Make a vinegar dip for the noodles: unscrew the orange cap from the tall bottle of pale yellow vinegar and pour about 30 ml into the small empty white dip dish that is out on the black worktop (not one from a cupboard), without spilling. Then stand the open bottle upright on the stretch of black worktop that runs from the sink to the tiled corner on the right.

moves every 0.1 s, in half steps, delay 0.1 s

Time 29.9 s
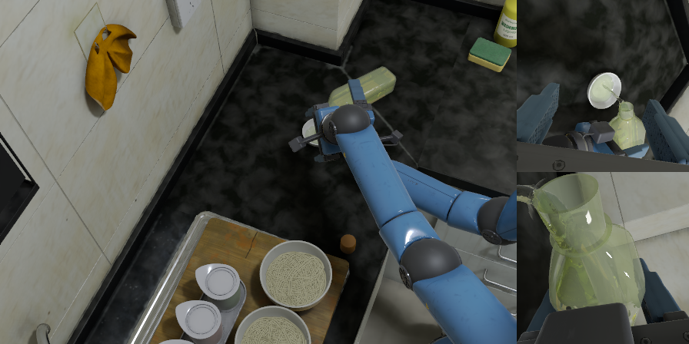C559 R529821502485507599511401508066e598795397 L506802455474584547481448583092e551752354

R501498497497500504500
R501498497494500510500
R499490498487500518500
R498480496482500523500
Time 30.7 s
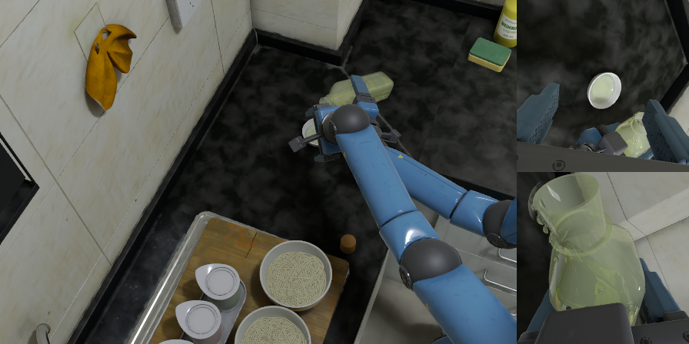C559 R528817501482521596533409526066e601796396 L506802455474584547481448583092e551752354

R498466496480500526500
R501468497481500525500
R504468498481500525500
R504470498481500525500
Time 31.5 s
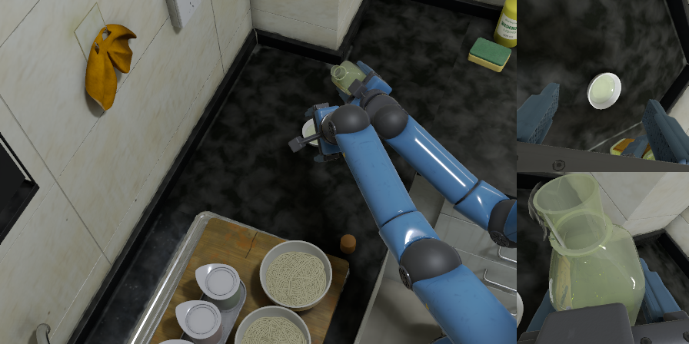C559 R528805500469541586564443551066e603796397 L506802455474584547481448583092e551752354

R504486495481500525500
R505494497480500526500
R504504498480500526500
R504508498480500526500
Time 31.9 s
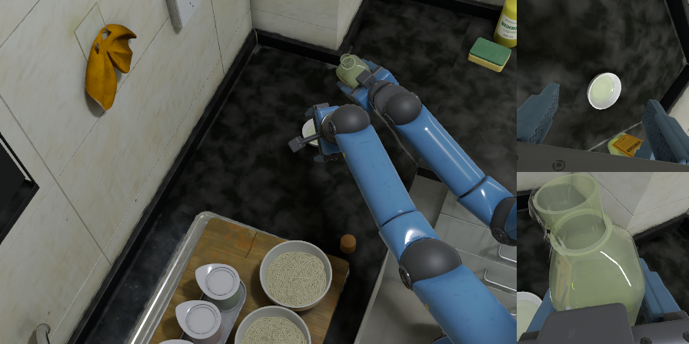C559 R528803500460547579574466558066e605796398 L506802455474584547481448583092e551752354

R503512496480500526500
R503514496481500525500
R501518497486500521500
R501520497489500514500
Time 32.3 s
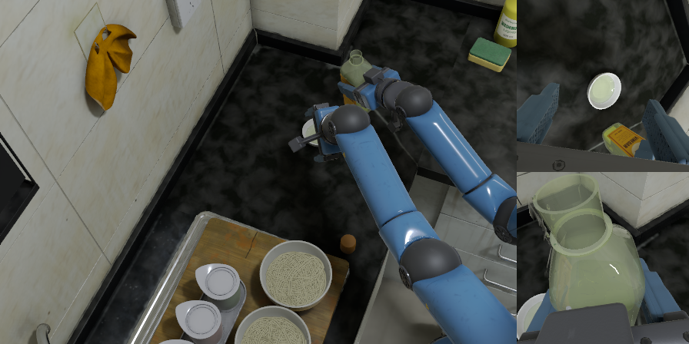C559 R529806500450550571578491562066e607797398 L506802455474584547481448583092e551752354

R502518499
R502512499
R501506497500500500500
hold
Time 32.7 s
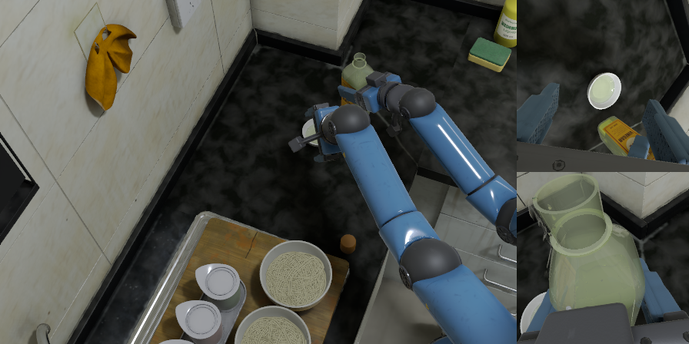C559 R529810500447550568579499562066e608797397 L506802455474584547481448583092e551752354

hold
hold
hold
hold
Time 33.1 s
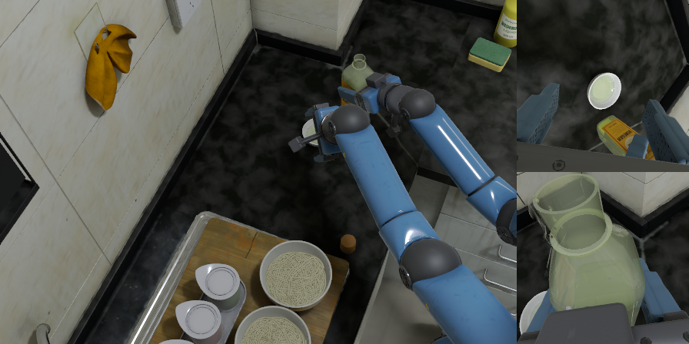C559 R529811500447550568579499562066e608797397 L506802455474584547481448583092e551752354

R502502499
R501506497
R501508497
R500508500
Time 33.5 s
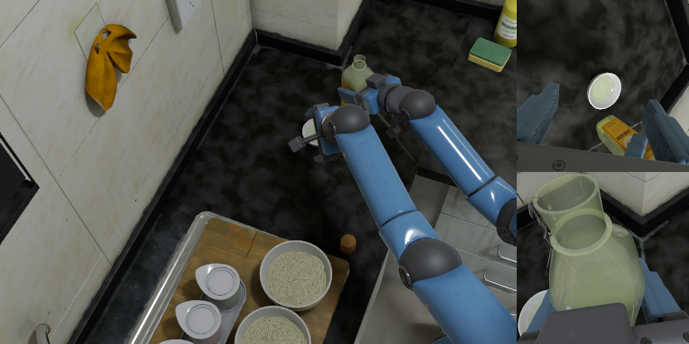C559 R529812500447550568579499562066e608797397 L506802455474584547481448583092e551752354

R500508500
R501496497
hold
hold
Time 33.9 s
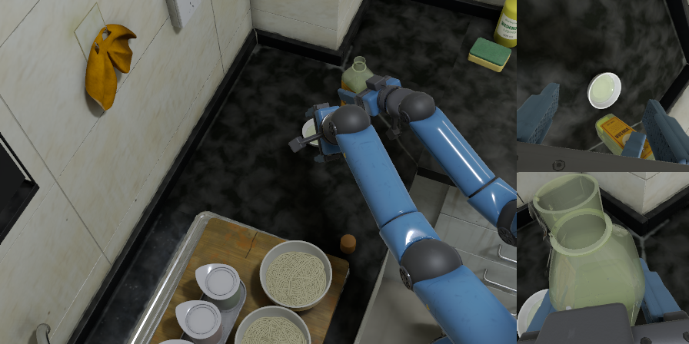C559 R529813499447550569579499562066e608797397 L506802455474584547481448583092e551752354

hold
hold
hold
R502498499501500502528
